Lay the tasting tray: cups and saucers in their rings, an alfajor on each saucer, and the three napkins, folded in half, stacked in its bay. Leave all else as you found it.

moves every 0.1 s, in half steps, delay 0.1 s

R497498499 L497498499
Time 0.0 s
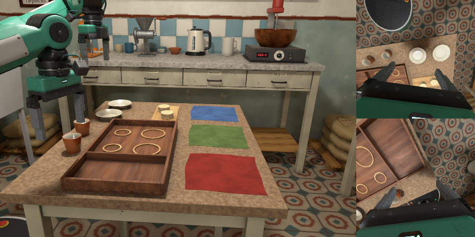C519 R435561405500600500460500408110e375531339 L427538514500600500539500592110e381484595

R495502506e502494503
R491506518500500500493e504480502
R485512535e507468507
R482516549500500500494e512470514
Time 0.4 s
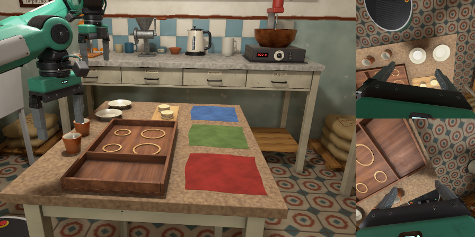C519 R434563408500600500460500408103e375529339 L427538514500600500539500592110e381484595

R479518561e517486525
R476524570502500499494
R477520572
R475524573500500500496
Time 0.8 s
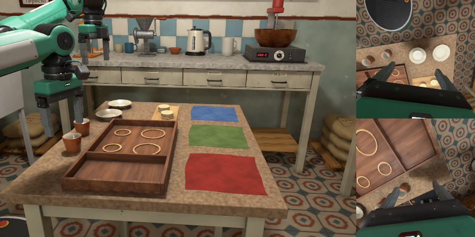C519 R431566419500600500460500408091e379526344 L427538514500600500539500592110e381484595

R478522566
R481520557
R485516545
R488510535502500499497
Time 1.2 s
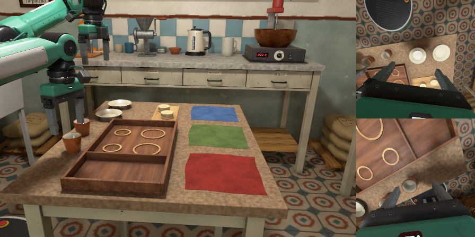C519 R426572435500600500461500408087e383529353 L427538514500600500539500592110e381484595

R491506526502500499507
R492504517
R494502509
hold
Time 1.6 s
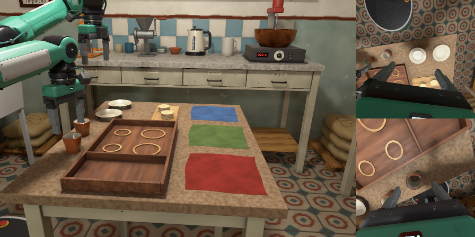C519 R425574441500600500460500408084e385530357 L427538514500600500539500592110e381484595

hold
R497498499
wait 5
R496496498
hold
hold
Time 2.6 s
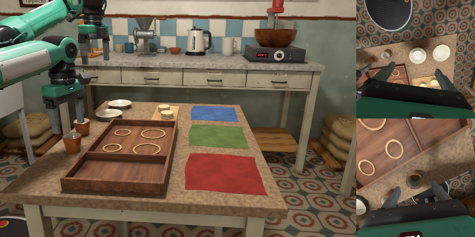C519 R425574441500600500460500408084e385530357 L427538514500600500539500592110e381484595

R497500499500500500503
R497510499
R499524498500500500495
R499540498
R499548498500500500497
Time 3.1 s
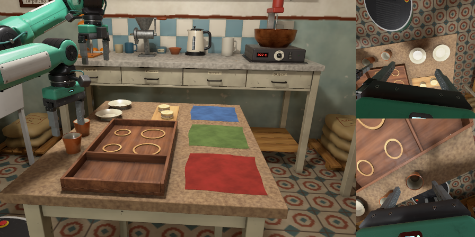C519 R425577441500600500460500408080e385532357 L427538514500600500539500592110e381484595

R500542500
R500534500
R498524501
R497514499
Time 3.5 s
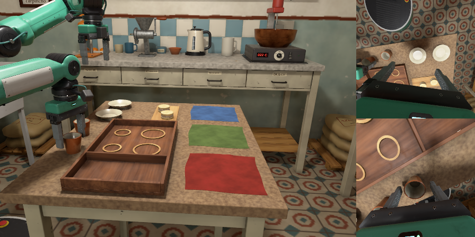C519 R425586441500600500460500408077e384536357 L427538514500600500539500592110e381484595

R499506498
hold
hold
hold
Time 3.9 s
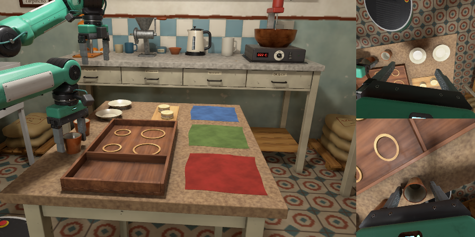C519 R425588441500600500460500408077e384538357 L427538514500600500539500592110e381484595

R497498499500500500496
hold
R497498499500500500496
hold
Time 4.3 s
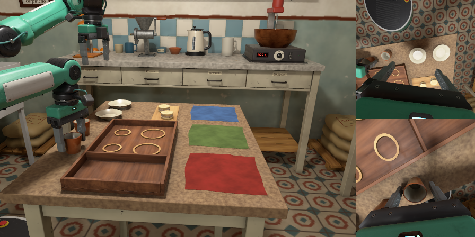C519 R425588441500600500460500408068e384538357 L427538514500600500539500592110e381484595

R497498499500500500496
hold
R499498498500500500496
hold
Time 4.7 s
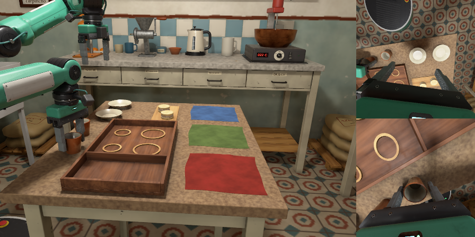C519 R425588441500600500460500408060e384538357 L427538514500600500539500592110e381484595

R497498499502500499496
hold
R497498499500500500496
hold
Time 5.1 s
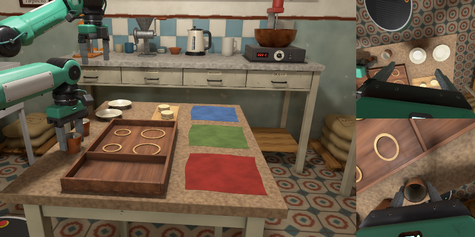C519 R425588441500600501460501408053e384538357 L427538514500600500539500592110e381484595

R499498498499500498496
hold
R496498498500500500496
hold
R497498499
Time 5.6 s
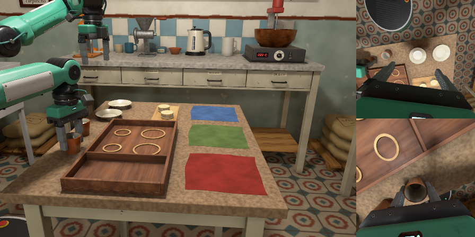C519 R425588441500600500461500408053e384537357 L427538514500600500539500592110e381484595

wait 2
R499486498
R499472498
R502456499
R504444499
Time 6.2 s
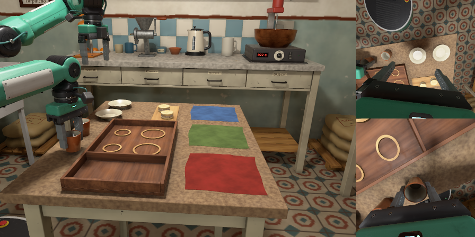C519 R425586441500600500461500408053e384536357 L427538514500600500539500592110e381484595

R524446500
R548458499
R562476501
R569490501
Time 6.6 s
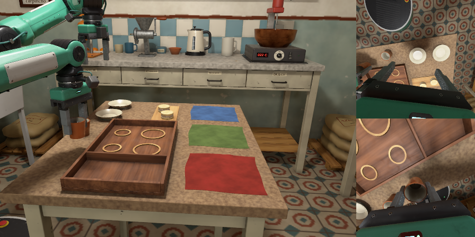C519 R431575441500600500461500408053e386530360 L427538514500600500539500592110e381484595

R573498501
R572504499
R560512500
R546522500
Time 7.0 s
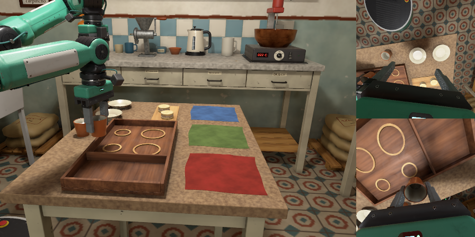C519 R447575441499600500461500408053e389527368 L427538514500600500539500592110e381484595

R524528500
R506528501
R496522501
R496514501
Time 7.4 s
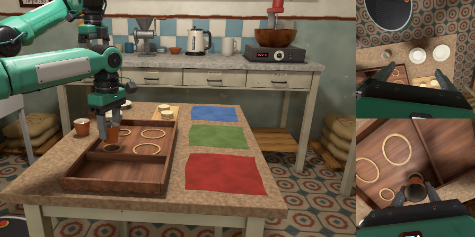C519 R454580441500600500460500408053e390529373 L427538514500600500539500592110e381484595

hold
R497500499
hold
hold
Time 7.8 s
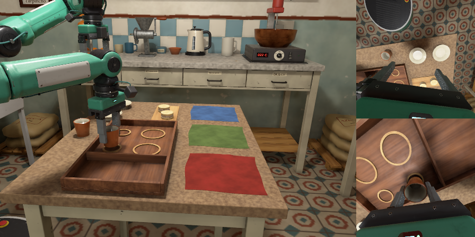C519 R453583442500600500461500408053e390530373 L427538514500600500539500592110e381484595

R499500498
R499502498
R497506499e499514506
R498510501
R497510502
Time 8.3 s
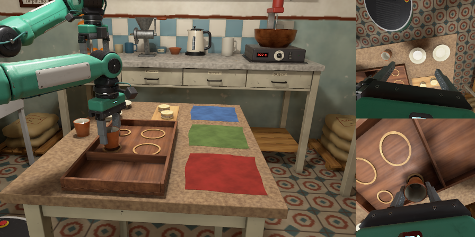C519 R454584441500600500460500408053e390532373 L427538514500600500539500592110e381484595

R497506499
R497504499
hold
hold
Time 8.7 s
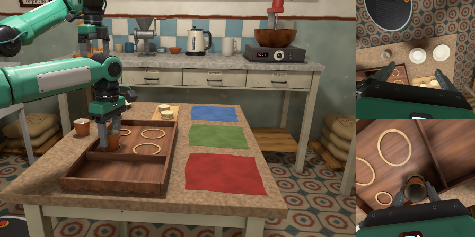C519 R453586442500600500461500408053e390533373 L427538514500600500539500592110e381484595

hold
R497498499500500500525
hold
hold
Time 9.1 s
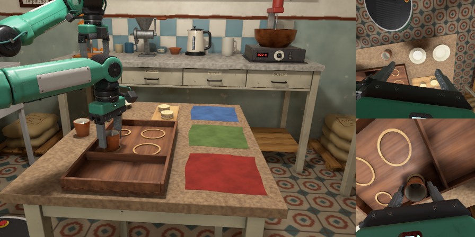C519 R453586442500600500461500408074e390533373 L427538514500600500539500592110e381484595

hold
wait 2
R498482497
R498466497
R498450497
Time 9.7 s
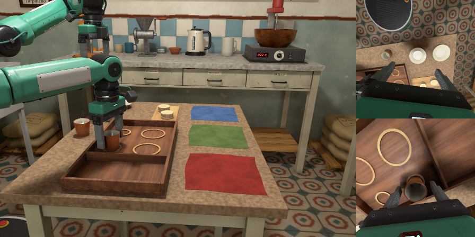C519 R453585442500600500461500408078e390533373 L427538514500600500539500592110e381484595

R494440495500500500503
R486434476500498500500
R478436454500494500496
R472454434500492500500
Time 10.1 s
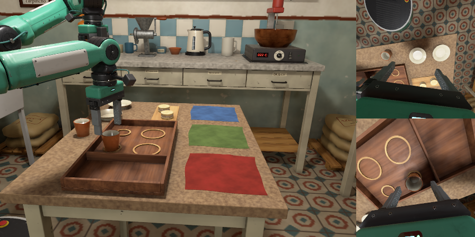C519 R452573440500600500461500408081e390526370 L427538514500600500539500592110e381484595

R468472425500492500496
R467482421500490500500
R467482421500490500496
R467484421501492502500
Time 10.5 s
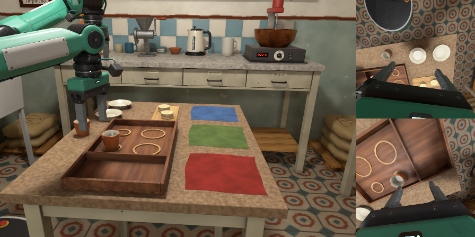C519 R446566424501600500467500405073e385523355 L427538514500600500539500592110e381484595

R468484422501492502496
R474486430500492500500
R481488440498492501496
R483490454498494501500
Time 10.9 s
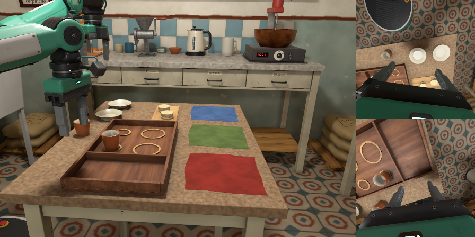C519 R440563408501600501473501404065e377523341 L427538514500600500539500592110e381484595

R485492464500496500500
R487492475
R490492482500498500500
hold
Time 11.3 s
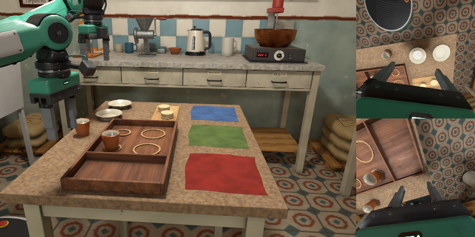C519 R437561400500600500477500403061e373522334 L427538514500600500539500592110e381484595

R498498497500500500503
hold
R497498499500500500496
R496498498
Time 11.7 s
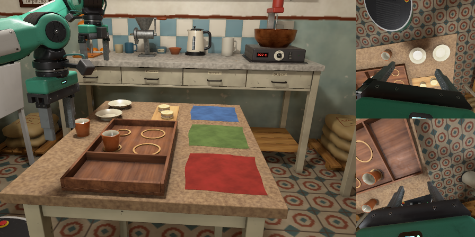C519 R437561399500600500477500403064e372522334 L427538514500600500539500592110e381484595

hold
hold
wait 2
L496500501
L497502502498498501500
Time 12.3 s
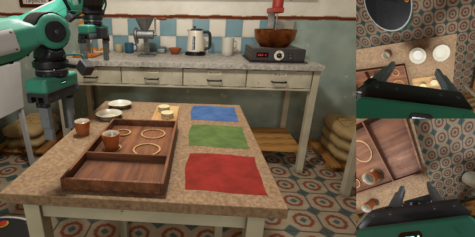C519 R437561399500600500477500403060e372522333 L427538514500600500539500592110e381484595

L497504507497494499500
L498508508496492501500e494520509
L497512509496492501500e494522509
R497498499 L497516509494490502500e495530511
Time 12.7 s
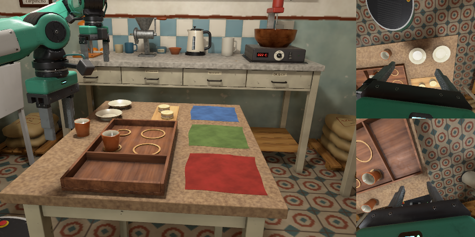C519 R437561399500600500477500403060e372522334 L427539515499600498536502593110e380488597

L497518509492490503500
L497522507492490503500
L497526502493490505500e504546509
L495528496492490506500e508552509
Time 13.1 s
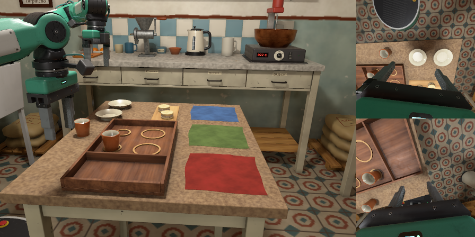C519 R437561399500600500477500403060e372522334 L427544517498600492529508595110e379497600

L496530491492490506500e513560508
L496532483492492506500e519564504
L494534477492494506500e525572497
L496532469492496506500
